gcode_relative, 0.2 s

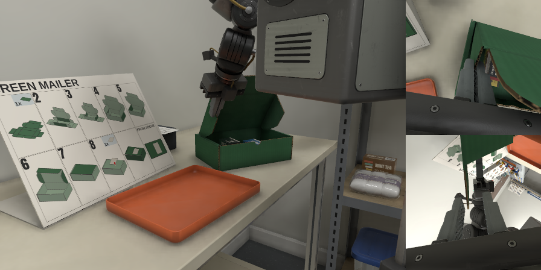R 493 -196 233, 6 98 -18, -73 -8 -68, 26. L 502 60 161, 56 -1 -83, 2 -100 2, 2. Base. Camera -294 457 308, 89 -40 -23, -42 -91 -1

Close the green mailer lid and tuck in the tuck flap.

T1 G91 G1 X2.9 Y0.4 Z4.9 A6.9 B6.1 C2.1 S26.2
T2 G91 G1 X0.0 Y0.0 Z0.0 A0.0 B0.0 C0.0 S0.1
